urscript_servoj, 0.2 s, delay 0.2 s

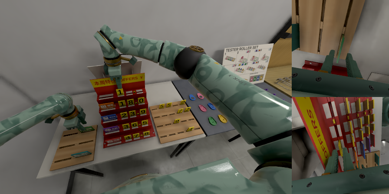R joints 95 -2 -83 59 -132 118 111, 521 33 265, 0 0 -100, -100 0 0, 13. L joints 59 51 -72 100 99 -101 -11, 445 278 70, 0 0 -100, 100 1 0, 30. Torso joints 419. Base. Camera 118 -16 592, 66 -15 -74, -22 -98 0
servoj([1.6530, -0.0283, -1.4564, 1.0296, -2.3070, 2.0596, 1.9328]) # right
rq_move(225) # right
servoj([1.0355, 0.8858, -1.2617, 1.7407, 1.7235, -1.7714, -0.1980]) # left
rq_move(186) # left
set_torso([0.419])
set_base([0.000, 0.000, 0.0000])

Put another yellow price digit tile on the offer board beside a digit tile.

servoj([1.6827, 0.2444, -1.4482, 1.3479, -2.2781, 2.1135, 1.9534]) # right
set_base([0.000, 0.000, -0.0003])
